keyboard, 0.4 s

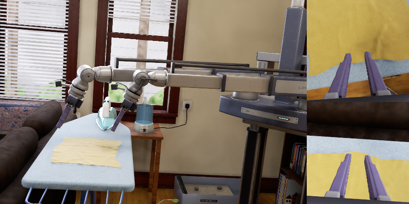R -358 384 1482, -40 91 -2, -6 0 100, 28. L -134 383 1495, -41 91 0, 2 0 100, 28. Camera 1373, 1 17 98, 100 -8 0

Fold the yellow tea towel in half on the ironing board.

R> d1 f28 j1 L> d1 f28 j1
